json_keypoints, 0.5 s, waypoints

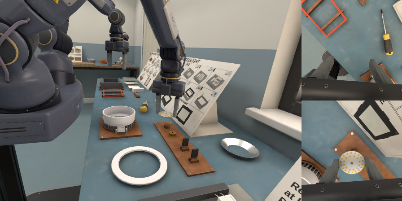R 490 -110 66, 0 0 -100, 78 -62 0, 56. L 331 210 196, 0 0 -100, 73 -68 0, 80. Base. Camera 263 -646 293, 27 91 -31, 96 -27 6
{"right": {"points": [490.4, -109.9, 185.7, 460.6, -85.9, 65.7, 520.2, -133.6, 65.6]}, "left": {"points": [330.6, 209.7, 316.2, 367.1, 175.8, 196.2, 294.3, 243.8, 196.2]}, "base": [0.0, 0.0, 0.000]}

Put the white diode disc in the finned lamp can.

{"right": {"points": [331.2, -66.4, 212.5, 305.1, -45.5, 92.5, 357.0, -86.9, 92.4]}, "base": [0.1, 0.3, 0.000]}
